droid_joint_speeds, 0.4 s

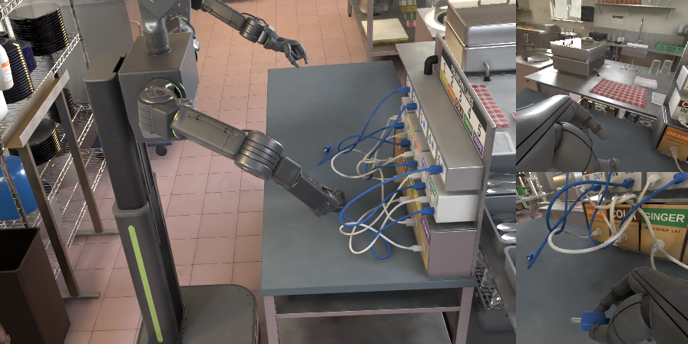R joints 83 36 -137 82 29 22 111, 492 -96 83, -38 63 -68, 90 42 -12, 3, tips 9 29 104, 14 51 106, 5 38 52, -8 35 47, -18 35 42. L joints 32 112 -51 133 32 -24 132, 446 364 332, 45 -54 -71, -76 -65 1, 15, tips 13 -20 104, 13 -59 105, 5 -36 63, -8 -34 55, -18 -33 50. Torso joints 814. Base. Camera 428 -1563 1178, -7 83 -55, 100 3 -9

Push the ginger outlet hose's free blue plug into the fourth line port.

[-0.12, 0.40, 0.46, 0.54, 0.20, -0.82, -0.03, 1.00, 0.005, 0.000, -0.001, 0.000, 0.000, 0.000, 0.000, 0.000, 0.000, -0.002, 0.003, -0.003, 0.000, 0.000, 0.000, 0.00, 0.00, 0.00, 0.00, 0.00, 0.00, 0.00, 0.82, 0.000, 0.000, 0.000, 0.000, 0.000, 0.000, 0.000, 0.000, 0.000, 0.000, 0.000, 0.000, 0.000, 0.000, 0.000, 0.000, 0.000, 0.000, 0.000]
